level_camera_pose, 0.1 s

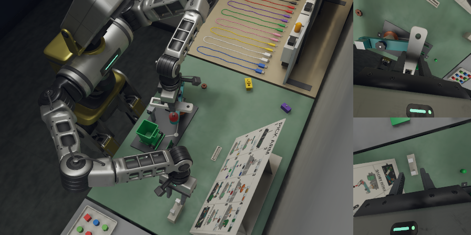R -79 1098 368, -12 97 -23, -88 0 47, 42. L -80 1002 679, 1 100 0, -25 0 -97, 31. Base. Camera 1231, -6 85 53, 100 7 0
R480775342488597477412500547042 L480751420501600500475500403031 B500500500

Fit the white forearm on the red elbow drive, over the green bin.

R480774342 L471748418500600500492500400000
